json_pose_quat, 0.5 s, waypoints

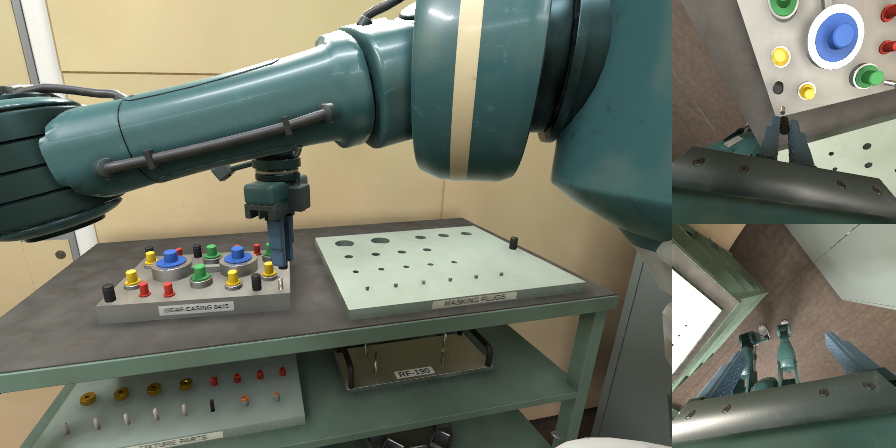R 340 -187 249, 0 0 -100, 0 -100 0, 110. L 184 468 87, 0 -1 -100, 100 -1 0, 13. Base. Camera -270 210 292, 90 33 -29, 34 -94 -1
{"right": {"position": [0.340, -0.187, 0.249], "rotation": [0.000, -1.000, 0.001, 0.000], "gripper": 0.110}, "left": {"position": [0.184, 0.468, 0.087], "rotation": [0.002, 0.712, 0.703, -0.003], "gripper": 0.013}, "base": [0.000, 0.000, 0.000]}

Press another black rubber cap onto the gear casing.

{"right": {"position": [0.341, -0.187, 0.248]}, "left": {"position": [0.182, 0.473, 0.080], "rotation": [-0.001, 0.712, 0.702, -0.002], "gripper": 0.011}}
